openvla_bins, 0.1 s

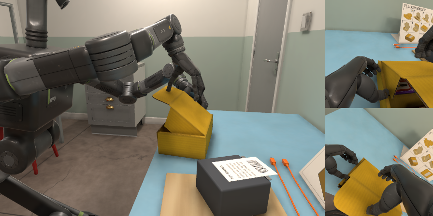R 74 -55 797, -23 91 33, 95 29 -14, 85, tips 15 -6 124, 21 94 125, 4 94 125, -13 95 122, -27 96 107. L 122 7 915, -14 88 -46, -99 -9 12, 50, tips 19 -14 124, 21 -79 125, 4 -79 125, -13 -80 122, -28 -82 110. Base. Camera 356, 0 -96 -29

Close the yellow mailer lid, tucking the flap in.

127 132 129 125 131 118 172 128 135 128 128 125 128 128 125 128 128 127 128 128 127 128 128 128 128 128 128 128 135 127 128 128 128 128 128 128 128 128 128 128 128 128 128 128 128 128 128
